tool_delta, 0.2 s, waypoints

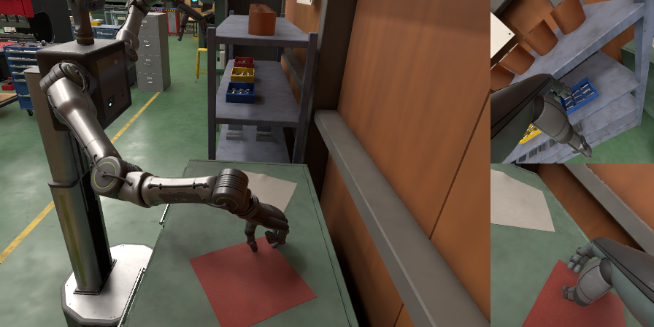R 79 610 680, 1 100 0, 89 -1 45, 38, tips 18 27 148, 28 84 149, 7 83 149, -12 48 79, -26 47 71. L -248 210 1699, 0 100 0, -100 0 2, 114, tips 18 13 147, 25 -124 148, 5 -125 149, -15 -125 145, -33 -123 122. Camera 1707, 2 47 88, 100 -5 0

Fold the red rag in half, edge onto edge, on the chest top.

R500500500501500500501t500500500i500501500m500500500r500500500l500500499 L501499500t500500500
